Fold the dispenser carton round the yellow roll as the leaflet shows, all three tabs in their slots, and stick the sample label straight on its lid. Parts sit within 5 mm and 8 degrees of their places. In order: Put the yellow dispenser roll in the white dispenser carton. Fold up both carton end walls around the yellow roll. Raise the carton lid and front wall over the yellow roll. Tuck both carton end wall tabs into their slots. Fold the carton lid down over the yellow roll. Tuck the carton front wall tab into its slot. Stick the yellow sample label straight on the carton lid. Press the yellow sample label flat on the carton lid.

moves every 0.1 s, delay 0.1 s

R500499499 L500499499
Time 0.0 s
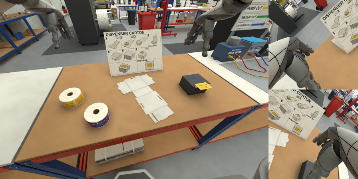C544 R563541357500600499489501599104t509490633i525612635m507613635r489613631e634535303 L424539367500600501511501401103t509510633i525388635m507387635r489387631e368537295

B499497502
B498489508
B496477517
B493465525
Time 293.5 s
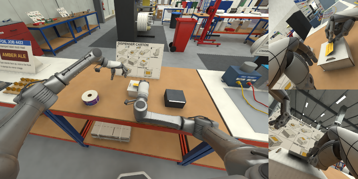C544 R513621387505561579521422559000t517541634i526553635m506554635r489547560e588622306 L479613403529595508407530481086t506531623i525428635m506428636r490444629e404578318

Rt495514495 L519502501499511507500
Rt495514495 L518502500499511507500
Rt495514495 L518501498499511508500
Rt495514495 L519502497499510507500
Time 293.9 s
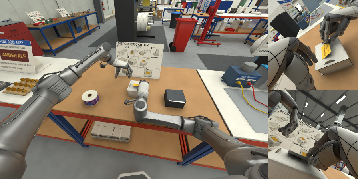C544 R513621387505561579521422559000t517541634i526553635m506554635r489547560e588622306 L486615404520598501402520497086t506531623i525428635m506428636r490444629e419572325

Rt495514495 L520503496500508507500
Rt495514495 L521504495501507507500
Rt495514495 L521504495501506507500
Rt495514495 L521505494501505506500
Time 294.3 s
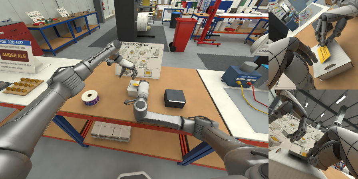C544 R513621387505561579521422559000t517541634i526553635m506554635r489547560e588622306 L494617403510599499401510510086t506531623i525428635m506428636r490444629e433567328

Rt495514495 L521505494501505505500
Rt495514495 L516505494501504504500
Rt495514495 L512503495501503503500
Rt495514495 L505501496
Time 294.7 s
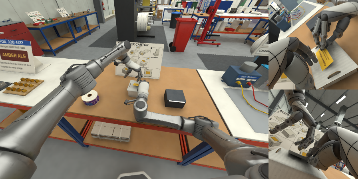C544 R513621387505561579521422559000t517541634i526553635m506554635r489547560e588622306 L502620402503600499402503518086t506531623i525428635m506428636r490444629e445564329

Rt495514495
Rt495514495
Rt495514495
Rt495514495
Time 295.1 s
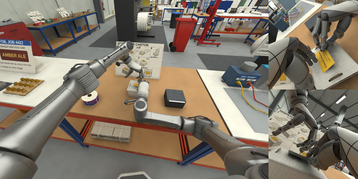C544 R513621387505561579521422559000t517541634i526553635m506554635r489547560e588622306 L503620402501600499402501519086t506531623i525428635m506428636r490444629e448564329

Rt495514495
Rt495514495 L499499496
Rt495514495 L498498495
Rt495514495 L498498496
Rt495514495
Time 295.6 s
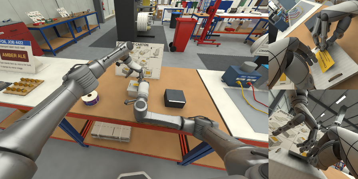C544 R513621387505561579521422559000t517541634i526553635m506554635r489547560e588622306 L503620401501600500402501519086t506531623i525428635m506428636r490444629e446564329

Rt495514495
Rt495514495
Rt495514495 L499501496
Rt495514495 L499504494
